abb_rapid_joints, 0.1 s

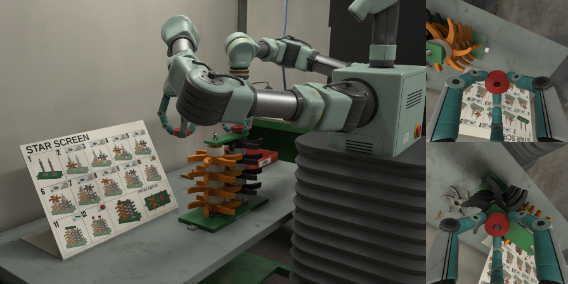R joints 106 -3 -86 90 -112 114 136, 402 116 1037, 0 0 -100, -19 98 0, 45, tips 0 -31 146, 27 15 146, -26 16 146. L joints 106 70 -78 111 -134 147 126, 391 391 1078, 0 0 -100, -76 65 0, 36, tips 0 27 146, 24 -12 146, -22 -12 146. Torso joints 329. Base. Camera -349 1234 1331, 59 -77 -25, -80 -61 1
T_ROB_R: MoveAbsJ [105.5,-3.4,-86.0,89.7,-112.0,113.8,135.6], vmax, fine, tool0;
T_ROB_R: g_MoveTo 45.2;
T_ROB_R: Set_thumb [0.0,-30.5,146.3];
T_ROB_R: Set_index [27.3,14.8,146.4];
T_ROB_R: Set_middle [-25.9,15.5,146.3];
T_ROB_L: MoveAbsJ [106.2,69.5,-78.4,111.2,-133.8,147.1,125.6], vmax, fine, tool0;
T_ROB_L: g_MoveTo 36.4;
T_ROB_L: Set_thumb [0.0,26.7,145.6];
T_ROB_L: Set_index [23.7,-12.3,145.9];
T_ROB_L: Set_middle [-21.9,-12.5,145.5];
Set_torso [329.4];
Set_base [0.0,0.0,0.0];

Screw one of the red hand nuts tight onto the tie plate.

T_ROB_R: MoveAbsJ [107.9,-3.2,-89.1,89.7,-107.3,109.5,97.4], vmax, fine, tool0;
T_ROB_R: g_MoveTo 53.9;
T_ROB_R: Set_thumb [0.0,-35.2,146.3];
T_ROB_R: Set_index [29.1,16.4,146.3];
T_ROB_R: Set_middle [-30.4,17.6,146.3];
T_ROB_L: g_MoveTo 21.6;
T_ROB_L: Set_thumb [1.0,5.6,136.5];
T_ROB_L: Set_index [-1.3,5.7,130.9];
T_ROB_L: Set_middle [-2.5,-1.2,134.9];
Set_base [0.1,0.2,0.0];
